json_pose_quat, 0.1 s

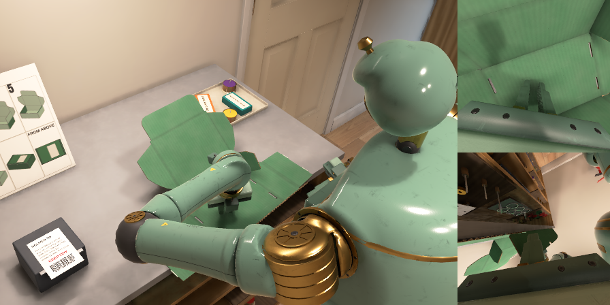R 295 -195 25, 29 86 -43, -95 32 0, 0. L 417 18 18, 20 -20 -96, -48 -88 9, 16. Base. Camera -131 626 954, 50 -55 -67, -68 -73 8
{"right": {"position": [0.295, -0.195, 0.025], "rotation": [0.434, -0.491, 0.688, 0.312], "gripper": 0.000}, "left": {"position": [0.417, 0.018, 0.018], "rotation": [0.075, 0.961, -0.238, 0.121], "gripper": 0.016}, "base": [0.000, 0.000, 0.000]}

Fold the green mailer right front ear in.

{"right": {"position": [0.292, -0.195, 0.024]}, "left": {"position": [0.415, 0.019, 0.011], "rotation": [0.076, 0.962, -0.237, 0.116]}}
